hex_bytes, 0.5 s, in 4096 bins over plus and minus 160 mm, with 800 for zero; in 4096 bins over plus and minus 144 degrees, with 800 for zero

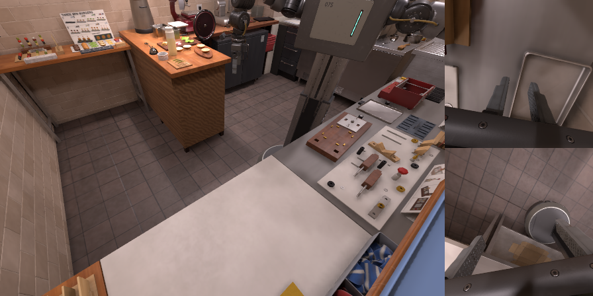R 78 394 1006, 0 100 0, 23 0 97, 110. L 1241 677 609, 0 100 0, 57 0 -82, 31. Base. Camera 1580, 0 71 70, 100 0 0

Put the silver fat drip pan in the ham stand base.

8008008008008008000008037F38D78017FF802B8C800800800
